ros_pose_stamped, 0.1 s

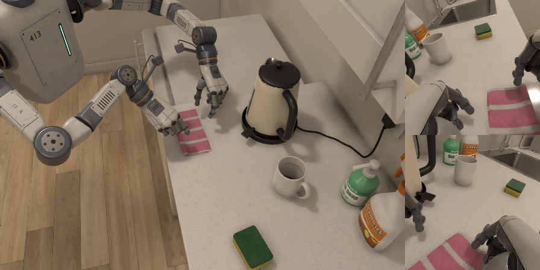R 436 105 978, 18 38 -91, 95 -31 5, 37, tips 15 11 125, 15 82 126, 7 44 74, -10 40 66, -21 39 59. L 462 207 977, -9 -35 -93, -93 37 -5, 36, tips 15 -11 124, 15 -82 125, 6 -44 74, -10 -40 66, -22 -39 59. Camera 869 -461 1782, -34 55 -77, 85 53 0
right_pose: {position: {x: 0.4361, y: 0.1053, z: 0.9778}, orientation: {x: -0.788, y: -0.577, z: -0.186, w: 0.102}}
right_gripper: {position: 0.0369}
right_thumb: {thumb_x: 0.0148, thumb_y: 0.0111, thumb_z: 0.1245}
right_index: {index_x: 0.0149, index_y: 0.0822, index_z: 0.1258}
right_middle: {middle_x: 0.0066, middle_y: 0.0437, middle_z: 0.0743}
right_ring: {ring_x: -0.0100, ring_y: 0.0403, ring_z: 0.0657}
right_little: {little_x: -0.0215, little_y: 0.0390, little_z: 0.0591}
left_pose: {position: {x: 0.4615, y: 0.2074, z: 0.9773}, orientation: {x: 0.548, y: -0.816, z: 0.123, w: 0.135}}
left_gripper: {position: 0.0365}
left_thumb: {thumb_x: 0.0148, thumb_y: -0.0114, thumb_z: 0.1244}
left_index: {index_x: 0.0153, index_y: -0.0818, index_z: 0.1253}
left_middle: {middle_x: 0.0063, middle_y: -0.0438, middle_z: 0.0743}
left_ring: {ring_x: -0.0097, ring_y: -0.0402, ring_z: 0.0659}
left_little: {little_x: -0.0215, little_y: -0.0388, little_z: 0.0594}

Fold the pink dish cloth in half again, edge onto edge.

right_pose: {position: {x: 0.4291, y: 0.1103, z: 0.9759}, orientation: {x: -0.824, y: -0.522, z: -0.195, w: 0.102}}
right_gripper: {position: 0.0371}
right_thumb: {thumb_x: 0.0150, thumb_y: 0.0109, thumb_z: 0.1245}
right_ring: {ring_x: -0.0100, ring_y: 0.0408, ring_z: 0.0652}
right_little: {little_x: -0.0214, little_y: 0.0395, little_z: 0.0587}
left_pose: {position: {x: 0.4639, y: 0.1978, z: 0.9753}, orientation: {x: 0.488, y: -0.853, z: 0.105, w: 0.155}}
left_thumb: {thumb_x: 0.0146, thumb_y: -0.0113, thumb_z: 0.1243}
left_index: {index_x: 0.0153, index_y: -0.0819, index_z: 0.1253}
left_middle: {middle_x: 0.0063, middle_y: -0.0437, middle_z: 0.0742}
left_ring: {ring_x: -0.0098, ring_y: -0.0402, ring_z: 0.0660}
left_little: {little_x: -0.0212, little_y: -0.0390, little_z: 0.0589}
